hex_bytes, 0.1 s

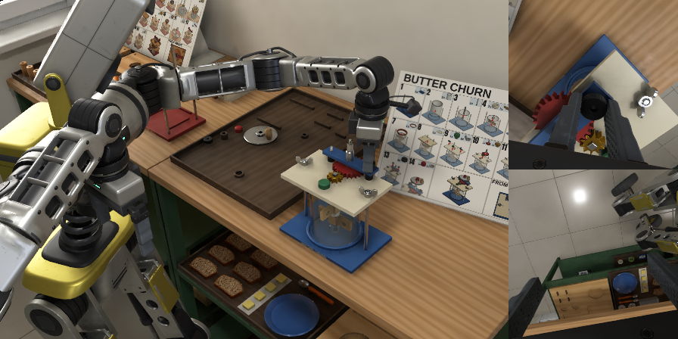R -259 638 747, 0 100 0, -71 0 70, 110. L 192 761 1072, -1 100 0, -25 0 -97, 25. Base. Camera 970, -4 58 81, 100 7 0

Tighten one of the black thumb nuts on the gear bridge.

800800800800800800000800800800800800800A2E800800800
